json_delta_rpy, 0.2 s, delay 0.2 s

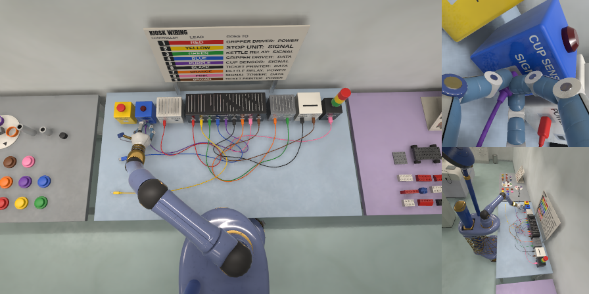R 638 398 56, 91 -3 -41, 17 -88 44, 2, tips 0 -12 143, 1 1 139, -11 8 144. Base. Camera 189 38 1264, 26 0 -97, -3 -100 0

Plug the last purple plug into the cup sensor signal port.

{"arm": {"position": {"x": -2.9, "y": 0.4, "z": 0.3}, "grip": 0.00, "thumb": {"thumb_x": 0.0, "thumb_y": -12.6, "thumb_z": 7.0}, "index": {"index_x": 9.0, "index_y": 4.5, "index_z": 7.0}, "middle": {"middle_x": -16.6, "middle_y": 10.9, "middle_z": 13.4}}}
